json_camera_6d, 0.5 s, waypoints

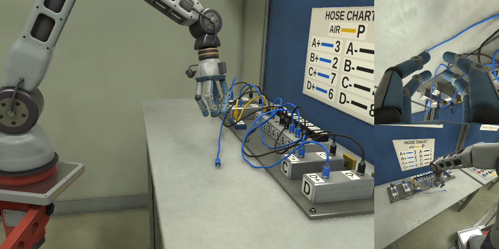R 80 -40 985, 11 99 4, 64 -10 76, 20, tips 19 -18 146, 18 18 147, -18 17 147, -18 -18 146. Base. Camera 402, 0 -95 -32
{"arm": {"position": [0.080, -0.040, 0.985], "rotation": [-0.760, 0.060, 0.647, 0.640, -0.101, 0.761], "gripper": 0.020, "thumb": [0.019, -0.018, 0.146], "index": [0.018, 0.018, 0.147], "middle": [-0.018, 0.017, 0.147], "ring": [-0.018, -0.018, 0.146]}, "base": [0.000, 0.000, 0.000]}

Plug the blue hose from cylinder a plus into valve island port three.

{"arm": {"position": [0.083, 0.005, 0.918], "rotation": [-0.223, -0.221, 0.949, 0.974, -0.084, 0.209], "gripper": 0.020, "thumb": [0.019, -0.018, 0.146], "index": [0.018, 0.019, 0.147], "middle": [-0.018, 0.017, 0.147], "ring": [-0.018, -0.018, 0.146]}, "base": [0.000, 0.000, 0.000]}
